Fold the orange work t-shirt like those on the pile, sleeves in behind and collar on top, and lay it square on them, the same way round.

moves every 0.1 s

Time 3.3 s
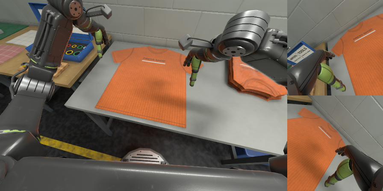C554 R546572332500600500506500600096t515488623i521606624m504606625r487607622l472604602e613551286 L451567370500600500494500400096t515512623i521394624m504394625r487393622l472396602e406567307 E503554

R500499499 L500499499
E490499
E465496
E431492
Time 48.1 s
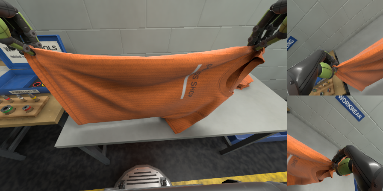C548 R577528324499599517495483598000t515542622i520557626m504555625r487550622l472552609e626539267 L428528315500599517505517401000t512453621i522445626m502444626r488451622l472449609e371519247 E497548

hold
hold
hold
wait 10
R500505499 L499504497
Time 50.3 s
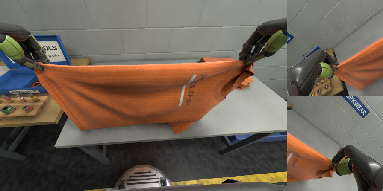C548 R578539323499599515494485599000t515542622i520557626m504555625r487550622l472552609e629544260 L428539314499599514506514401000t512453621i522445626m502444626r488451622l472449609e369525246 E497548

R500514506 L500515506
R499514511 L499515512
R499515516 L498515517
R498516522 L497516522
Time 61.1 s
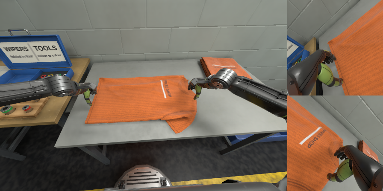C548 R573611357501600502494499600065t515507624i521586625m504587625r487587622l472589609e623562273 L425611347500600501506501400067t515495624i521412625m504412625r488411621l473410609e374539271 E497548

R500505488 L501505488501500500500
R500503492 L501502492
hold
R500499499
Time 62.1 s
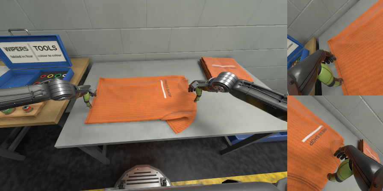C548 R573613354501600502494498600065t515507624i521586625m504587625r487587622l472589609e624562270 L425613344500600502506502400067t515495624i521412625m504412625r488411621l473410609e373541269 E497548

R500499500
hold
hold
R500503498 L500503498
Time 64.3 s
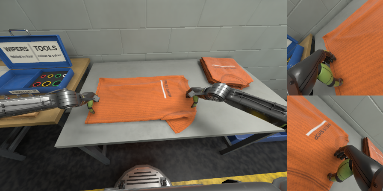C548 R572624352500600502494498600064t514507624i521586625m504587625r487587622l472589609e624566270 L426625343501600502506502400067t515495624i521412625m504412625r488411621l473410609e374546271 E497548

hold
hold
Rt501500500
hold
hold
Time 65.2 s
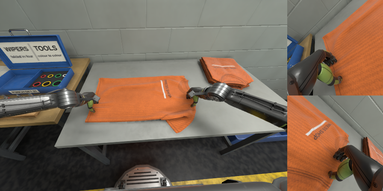C548 R572624352500600502494498600048t515514624i521577625m504578626r488578622l472579609e624565270 L426624343501600502506502400048t515486624i521423625m504423625r488423621l473421610e374546271 E497548

R500502500t502530493i500486497m500493498r500496500l500497500 Lt500497500i500504500m500504500r500504500
Rt504540487i499480495m500489497r500495500l500496500 Lt500497500l500502500
R500502500t503531489i499482496m500488498r500493500l500494500 Lt500496500
Rt501511497i500491499m500491499r500492500l500492500 Lt501492499i500504499r500506500l500506500
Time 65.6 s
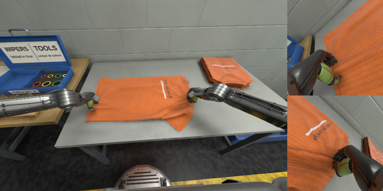C548 R572625352500600502494498600003t518547616i520562622m504568623r488573622l472575609e624566269 L426624343501600502506502400044t514484624i521426625m504425625r488425621l473423609e374546271 E497548

R500501499t499496504i500497501m500496501r500491500l501491500 Lt502478496i499511498m500505499l500506500
R500502499t499492505i500498501r500492500l501492500 Lt503469492i499516497m500509498r500505500l500505500
Rt498492504i500499501m500498501r500494500l500494500 L500502499t502479495i500511498r500504500l500504500
Rt499492503i500501501r500495500l500495500 Lt500495499r500506500l500506500
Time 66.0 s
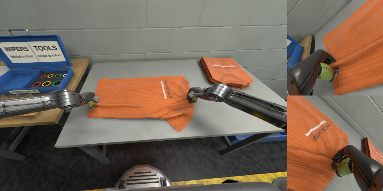C548 R572625353500600503494497600006t516541621i520560624m504564624r487562622l472564609e624566269 L426625343501600502506502400006t517457619i521439623m504433623r488432621l472430609e374546271 E497548

Rt499493503m500499501 L500501499t499506503i500501501m500503501r500507500l500507500
Rt499493502i501503501l500498500 L500502499t499509503i500499501r500506500l500506500
Rt499494502 Lt499508503r500504500l500504500
Rr500499500l500499500 Lt499506502i500498501m500501501r500503500l500503500
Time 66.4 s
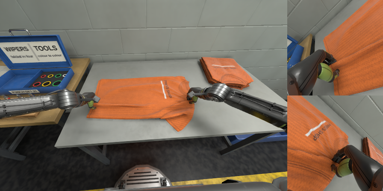C548 R572625353500600503494497600011t516537622i521561624m504564625r488560622l472561609e624566270 L426625344501600503506503400012t516465622i521440624m504435624r488439622l472437609e374546271 E497548

Rt499495502 Lt499506502i500497501
Rt499494502i500502501
Li500498501r500501500l500501500
Rr500499500 Lt500505501
Rl500499500 Lt500505502r500501500
hold
R500504499499500500500
Lr500501500l500501500
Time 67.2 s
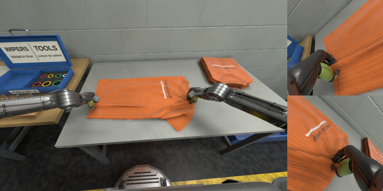C548 R572625353500600503494497600012t515536623i521561625m504564625r488558622l472560609e624566270 L426625344501600502506502400015t516467623i521438624m504436625r488441622l472439609e374546271 E497548

hold
Lt500503501i500500501m500502501
Rr500501500l500502500 Lt500499500i500502500m500503500
R500503498i500502501m500500501r500504500l500504500 L500503499t500496499i500504499m500504499r500501500l500501500
Rt500494502r500506500l500506500 Lt500497499i500503499m500503499r500502500l500502500
Ri500503501 Lt500499500i500501500m500502500
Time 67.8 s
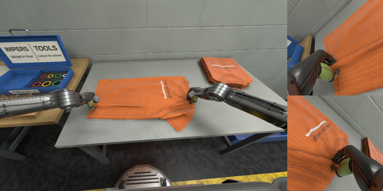C548 R572624353500600502494498600013t515535623i521561625m504564625r488562622l472564609e624566270 L426625343501600502506502400009t515464623i520442624m504439624r488443622l472441609e374546271 E497548

Rt500494501 L499502499t500502501i500499501m500500501
Rt500493501 Lt500503501
Rt500493501i500503500
Rt500493502 Lm500501500r500501500l500501500
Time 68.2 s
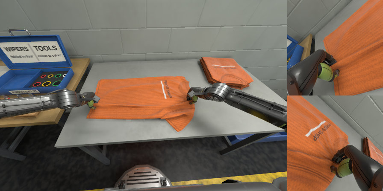C548 R572624353500600502494497600016t515532623i521563625m504564625r487564622l472566609e624566270 L426625344501600502506502400010t516465623i520442625m504439625r488444621l472442609e374546271 E497548

Rt499493502m500499500 Lt500503501
hold
Rt500500501i500497500m500495500r500495500l500495500 Lt500501500
R501504498t500503501i500496500m500495500 Lt501490497i500505498m500504499
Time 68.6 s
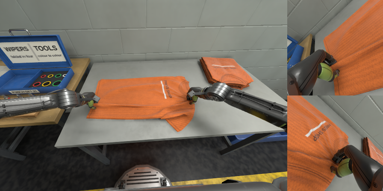C548 R572624353500600502494498600016t515532624i521563625m504562626r487562622l472564609e624566270 L426625344501600502506502400009t516465623i520442625m504439625r488445622l472443609e374546271 E497548

R501503498t500504500i500495500m500494500r500494500l500494500 L500502499t502477491i500512496m500507498
Rt500505500i500495500m500494500r500494500l500494500 L500501499t504468484i499517493m500510496
R501502499t500506500i500495500m500494500r500494500l500494500 Li499516493m500509496r500501500l501501500
Ri500495500m500494499r500494500l501494500 Lt503472486i499518493m501508497r500502500l501502500
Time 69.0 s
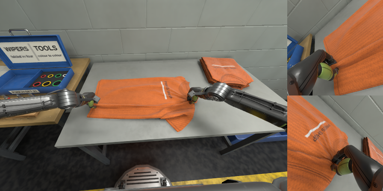C548 R572624352500600502494498600007t515536625i521558625m504556626r487556622l472557609e624566270 L426625343501600502506502400000t516458621i519443624m504444623r488445621l472443609e374546271 E497548

Rt500505500i500495500m500494499r500494500l501494500 L499502500t504473485
R500502500t500507499i500495500m500493499r500494500l500494500 Lt504472485i501519492m501508497r500502500l500502500
Rt500508499i500494499r500495499l500495500 Lt505471484i502520491m500509496r500502500l500502500
Rt500503499i500493499m500493499 L499501499r500502500l500502500
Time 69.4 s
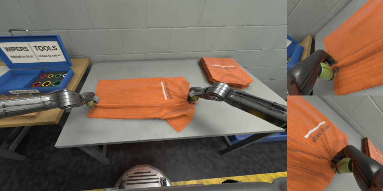C548 R572624353500600502494498600001t515537626i521554626m504552627r487548622l472550610e624566270 L426625343501600502506502400000t516458622i521444625m504445624r488448622l473446609e374546271 E497548

R500502499m500498499 Li500521491m500509497r500502500l500502500
Rt500505498m500497498r500499500 Lt503471484
Rt501520494i499491497m501494497 Ll500501500
Rt503534486i498485493m501490495 Lt503470484i495520491m501510496r500502500l500501500
Rt506545476i498478489m501486493 Ll500501500
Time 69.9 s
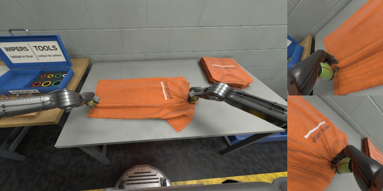C548 R572624353500600502494498600000t515537626i520552626m504552627r487547621l472549610e624565270 L426625343501600502506502400000t516457622i524445625m504446624r488449622l472448609e374546271 E497548

R501502499t506544476 Li495520491l500501500
Lt504470483l500501500
L499502500i496521490m500510495r500501500l500501500
Lt504469483
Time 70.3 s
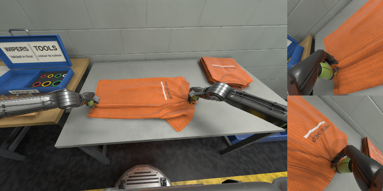C548 R572624353500600502494498600000t516538626i520553626m509552627r487547621l472549610e624565270 L426625343501600502506502400000t515457622i523445625m504446625r488451622l472449609e374546271 E497548

R499500500 L499499501
R499496501 L499495502i499522490
R500491504 L499490504l500501500
R501485506 L499485506i499523490m501511495
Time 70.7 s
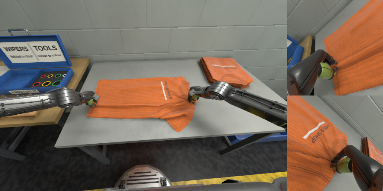C548 R572623353500600502494498600000t516538626i520553626m509552627r487547621l472549610e624565270 L425623344501600502506502400000t514457622i520444626m503446625r488451622l472449609e374545271 E497548

R502481507 L499480507r500501500
R502479506 L499477507500500501500t506469482i499523489
R501479507 L498479507499500501500t505468482i497523489m502511495l500501500
R501482507 L498481508r500501500
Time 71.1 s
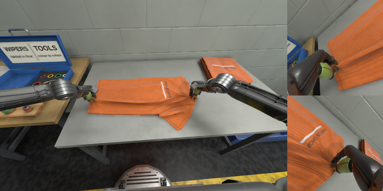C548 R573615356500600502494498600000t516538626i520553626m509552627r487547621l472549609e624563271 L425615347500600501506501400000t515457622i522445626m503447625r488452622l472450609e374542271 E497548

R500485506 L499484507
R500488504499500500500 L499488504e502493502
R500491503 L499493501e501493500
L500496500e501497501
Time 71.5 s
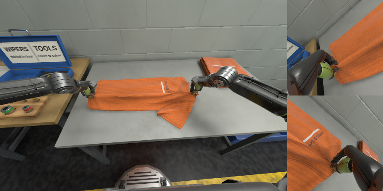C548 R573610359499600501494499600000t516538626i520553626m509552627r487547621l472549609e623563273 L425610350500600501506501400000t515457622i522445626m504446625r488453622l472451609e375539271 E497548

L500499499
hold
hold
L500499499
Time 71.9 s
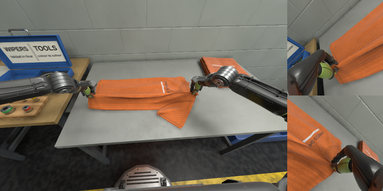C548 R573610359500600501494499600000t516538626i520553626m509552627r487547621l472549610e623563273 L425610350500600501506501400000t515457622i522445626m504446625r488453622l472451609e375539272 E497548

hold
hold
hold
hold
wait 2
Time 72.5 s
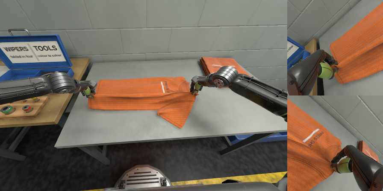C548 R573610359500600501494499600000t516538626i520553626m509552627r487547621l472549610e623563273 L425610350500600501506501400000t515457622i522445626m504446625r488453622l472451609e375539272 E497548

R500495503501500500500 L500495503
R500491507 L500491508501500500500
R500489510501500500500 L500488511
R499488512502500500500 L499487511502500500500
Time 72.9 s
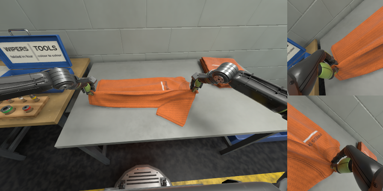C548 R573606362500600502494498600000t516538626i520553626m509552627r487547621l472549609e622562275 L425606354500600502506502400000t515457622i522445626m504446625r488453622l472451609e376538273 E497548

R499486514 L499486512
R500485515502500500500 L498485515502500500500
R500483518502500500500 L498483517502500500500
R500481520503500499500 L498481519503500500500
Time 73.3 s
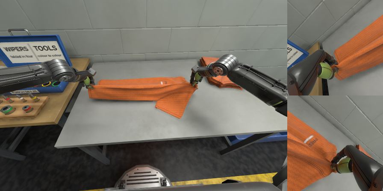C548 R573601369499600505494495600000t516538626i520553626m509552627r487547621l472549609e619562280 L424601360500600504506504400000t515457622i522445626m504446625r488453622l472451609e378537275 E497548

R498478522503499499500 L498478522503500500500
R498476524503500500500 L498476524503500500500e510488510
R498474526503500500500 L498474525503500500500e511489511
R498474526504500500500e486491519 L498474526503500500500e512492513
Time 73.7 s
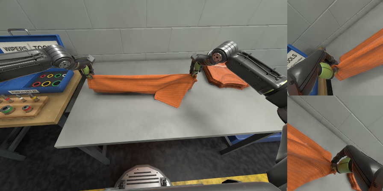C548 R573590381500600509493491599000t516538626i520553626m509552627r487547621l472549610e614560287 L423590372500600509506509401000t515457622i522445626m504446625r488453622l472451609e382532279 E497548

R498474526504500500500 L498475526504500500500
R499474526504500500500 L498475526504500501500
R500475524503500500500 L497475524503500501500
R500475522503500500500 L498476523503500500500
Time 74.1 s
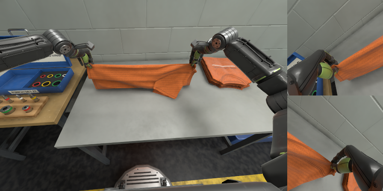C548 R572580392500599513494487599000t516538626i520553626m509552627r487547621l472549609e608556294 L423579383499599513506513401000t515457622i522445626m504446625r488453622l472451609e387530284 E497548

R499476520504500500500 L498478521504500500500
R498478519504500500500 L499479519504500500500
R499481517503500500500 L499481516503499500500
R499483514503500500500 L499483514503500500500
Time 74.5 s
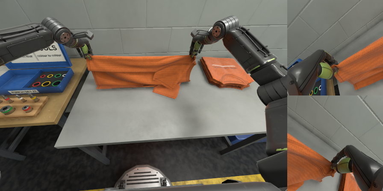C548 R572572400499598517493483598000t516539626i520553626m509552627r487547621l472549609e601553300 L422572391500599517506517402000t515457622i522445626m504446625r488453622l472451609e392529288 E497548

R499485512 L498486512e511495508
R499486511502500500500 L498487510502500501500
R499488509502500500500 L499488508502499501500
R499489507502501500500 L500490507502499500500
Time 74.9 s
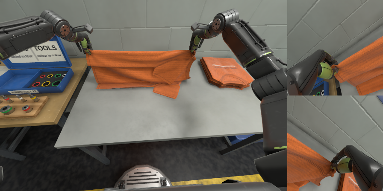C548 R572566406499598520494480598000t516539626i520553626m509552627r487547621l472549609e597550304 L422567396499598520507520402000t515457622i522445626m504446625r488453622l472451609e395527291 E497548

R499493503
R500497500501500500500
L499499498
hold
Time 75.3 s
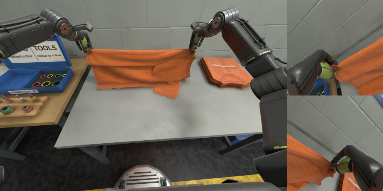C548 R571565407499598521494479598000t516539626i520553626m509552627r487547621l472549609e596549304 L422566397499598520507520402000t515457622i522445626m504446625r488453622l472451609e396527291 E497548

hold
hold
hold
hold
hold
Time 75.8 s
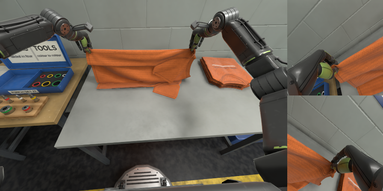C548 R571565407499598521494479598000t516539626i520553626m509552627r487547621l472549609e596549304 L422566397499598520507520402000t515457622i522445626m504446625r488453622l472451609e396527291 E497548

hold
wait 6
R499495499 L500497499
R499490500501500500500 L500496500500501500500
R499486501 L500495500
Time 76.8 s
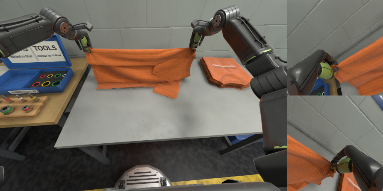C548 R571563407499598522494478597000t516539626i520553626m509552627r487547621l472549609e595548304 L422565397499598520506520402000t515457622i522445626m504446625r488453622l472451609e396526292 E497548

R498484502502500500500 L500495499
R498485502 L500495499
R499488501 L499495499
R500492500501500500500
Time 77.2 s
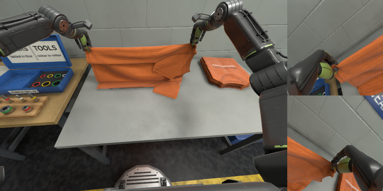C548 R571558408499597523494477597000t516539626i520553626m509552627r487547621l472549609e593545306 L422564398499598520506520402000t515457622i522445626m504446625r488453622l472451609e397526292 E497548

hold
hold
hold
hold
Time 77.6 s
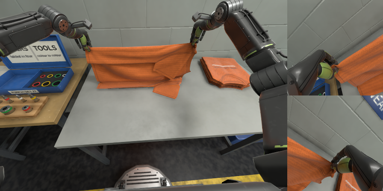C548 R571558409499597524494476597000t516539626i520553626m509552627r487547621l472549609e593545306 L422564398499598520506520402000t515457622i522445626m504446625r488453622l472451609e397526292 E497548

hold
hold
hold
hold
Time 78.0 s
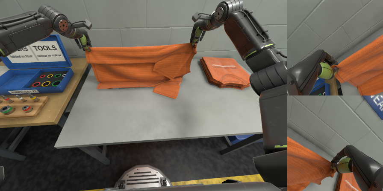C548 R571558409499597524494476597000t516539626i520553626m509552627r487547621l472549609e593545306 L422564398499598520506520402000t515457622i522445626m504446625r488453622l472451609e397526292 E497548

hold
hold
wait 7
R500501496 L500500497
R501504493 L501502495
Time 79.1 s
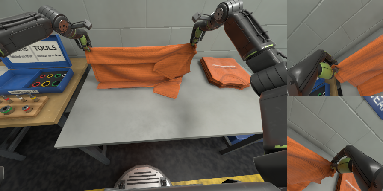C548 R571559408499597524494476597000t516539626i520553626m509552627r487547621l472549609e594546305 L422564397499598520506520402000t515457622i522445626m504446625r488453622l472451609e397526292 E497548

R502506492 L501503495
R502506492500500501500 L501504495
R501507491e509503494 L501505494
R501507490 L501505493
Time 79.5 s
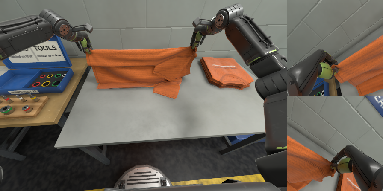C548 R572562405498597524494476597000t516539626i520553626m509552627r487547621l472549609e598548303 L422567395499598520506520402000t515457622i522445626m504446625r488453622l472451609e395527291 E497548

R500507490 L500505492
R500509489 L500506491
R501511488 L500508489
R502512488 L500509488
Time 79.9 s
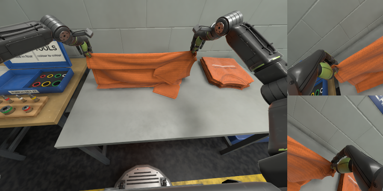C548 R572567400498597524494476597000t516539626i520553626m509552627r487547621l472549609e602551300 L422570392499598520506520402000t515457622i522445626m504446625r488453622l472451609e392527288 E497548

R501514487 L500510487
R500515486499499500500 L501512486
R501517484 L500514485
R501517483499500500500 L501516484
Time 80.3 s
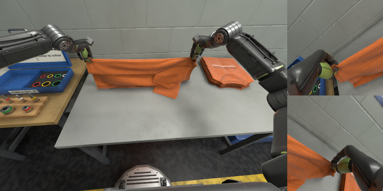C548 R572574395498597523493477597000t516539626i520553626m509552627r487547621l472549609e607555295 L422576386499598521506521402000t515457622i522445626m504446625r488453622l472451609e388529285 E497548

R500518483 L501516484e493503493
R500518484 L501515484
R501518483 L501515483
R501517483 L501516483
